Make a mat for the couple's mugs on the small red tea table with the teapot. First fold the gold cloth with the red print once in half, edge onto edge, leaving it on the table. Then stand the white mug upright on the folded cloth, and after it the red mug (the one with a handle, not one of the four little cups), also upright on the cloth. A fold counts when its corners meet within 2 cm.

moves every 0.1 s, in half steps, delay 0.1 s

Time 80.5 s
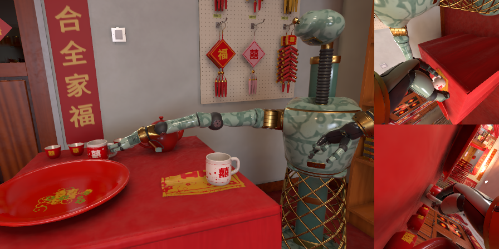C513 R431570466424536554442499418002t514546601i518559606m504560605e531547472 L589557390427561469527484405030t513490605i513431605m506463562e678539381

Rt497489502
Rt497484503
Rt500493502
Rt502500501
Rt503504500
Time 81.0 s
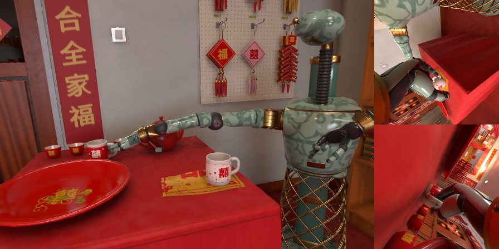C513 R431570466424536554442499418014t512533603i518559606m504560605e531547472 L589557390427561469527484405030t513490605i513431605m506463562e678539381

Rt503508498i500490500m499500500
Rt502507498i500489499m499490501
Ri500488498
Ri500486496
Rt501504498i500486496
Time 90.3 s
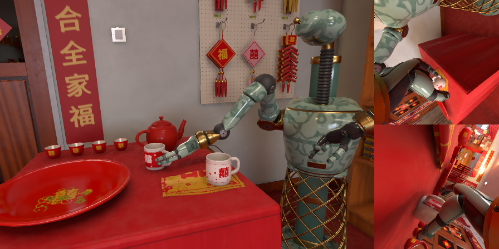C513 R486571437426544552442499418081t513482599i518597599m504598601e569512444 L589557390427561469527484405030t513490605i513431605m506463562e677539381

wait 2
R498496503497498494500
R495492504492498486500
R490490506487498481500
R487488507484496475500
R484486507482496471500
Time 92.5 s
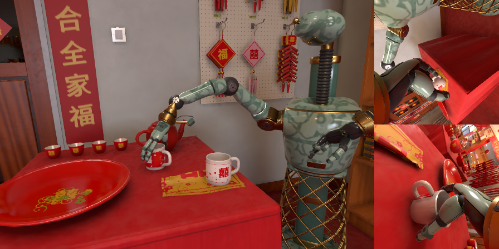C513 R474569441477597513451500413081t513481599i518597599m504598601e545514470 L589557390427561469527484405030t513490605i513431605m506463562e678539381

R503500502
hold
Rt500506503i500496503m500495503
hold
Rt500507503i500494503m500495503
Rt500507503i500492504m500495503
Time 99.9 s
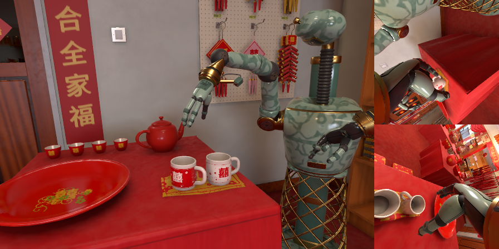C513 R509533411477596513451500413081t512489603i518590604m503590605e575501454 L589557390427561469527484405030t513490605i513431605m506463562e677539381

hold
hold
hold
hold
hold
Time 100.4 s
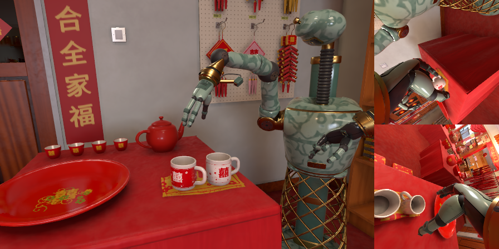C513 R509533411477596513451500413081t512489603i518590604m503590605e575501454 L589557390427561469527484405030t513490605i513431605m506463562e677539381

hold
hold
hold
hold
hold
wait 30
done
